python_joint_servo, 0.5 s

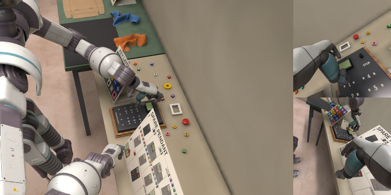R joints 31 90 -74 134 49 -16 3, 310 -293 877, 4 5 -100, 58 81 6, 70, tips 21 13 153, 30 103 155, 6 104 155. L joints 36 33 -60 114 7 -82 65, 566 44 845, 3 0 -100, -100 -4 -3, 30, tips 24 -23 133, 25 -92 135, 8 -54 92. Torso joints 569. Base. Camera 275 -1005 2094, 17 65 -74, 97 -24 1
right.servo_j([0.544, 1.568, -1.284, 2.331, 0.857, -0.285, 0.050])
right.gripper.move(0.070)
right.move_thumb(0.021, 0.013, 0.153)
right.move_index(0.030, 0.103, 0.155)
right.move_middle(0.006, 0.104, 0.155)
left.servo_j([0.626, 0.571, -1.042, 1.989, 0.115, -1.430, 1.141])
left.gripper.move(0.030)
left.move_thumb(0.024, -0.023, 0.133)
left.move_index(0.025, -0.092, 0.135)
left.move_middle(0.008, -0.054, 0.092)
torso.move(0.569)
base.move(0.000, 0.000, 0.000)

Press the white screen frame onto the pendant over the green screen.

right.servo_j([0.544, 1.568, -1.284, 2.330, 0.858, -0.285, 0.050])
left.servo_j([0.647, 0.572, -1.017, 2.034, 0.147, -1.487, 1.121])
left.move_middle(0.008, -0.054, 0.093)
